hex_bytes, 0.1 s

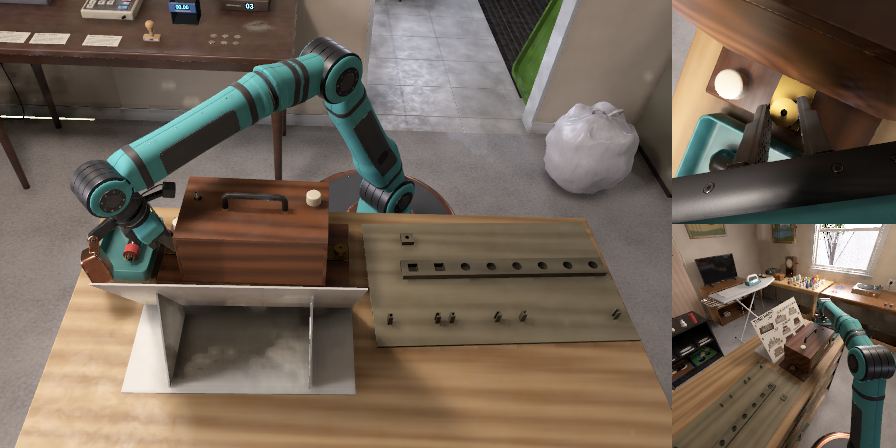R -302 907 804, 36 89 27, 60 0 -80, 27. Camera 954, 4 72 69, 100 -5 0

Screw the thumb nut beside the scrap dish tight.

8087F98036B17F8A89D34
